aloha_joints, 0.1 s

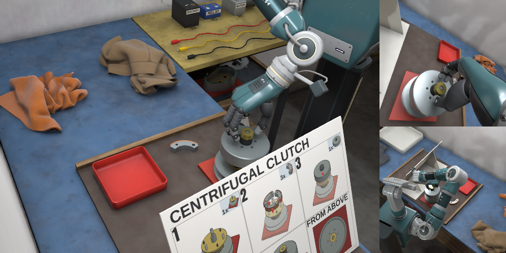R joints 121 8 -117 116 80 -82 133, 457 50 162, 0 1 -100, 89 -46 0, 39, tips 15 20 124, 24 74 125, 7 74 125, -10 40 66, -21 39 60. Torso joints 630. Base. Camera 1025 413 743, -55 -52 -66, -73 68 6
[2.108, 0.139, -2.039, 2.018, 1.401, -1.427, 2.322, 0.41, 0.015, 0.020, 0.124, 0.024, 0.074, 0.125, 0.007, 0.074, 0.125, -0.010, 0.040, 0.066, -0.021, 0.039, 0.060, 0.630, 0.000, 0.000, 0.000]

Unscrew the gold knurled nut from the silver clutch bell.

[2.051, 0.020, -2.010, 1.801, 1.677, -1.650, 2.666, 0.34, 0.015, 0.025, 0.124, 0.023, 0.069, 0.125, 0.007, 0.069, 0.125, -0.010, 0.040, 0.066, -0.021, 0.039, 0.060, 0.630, 0.000, 0.000, 0.000]
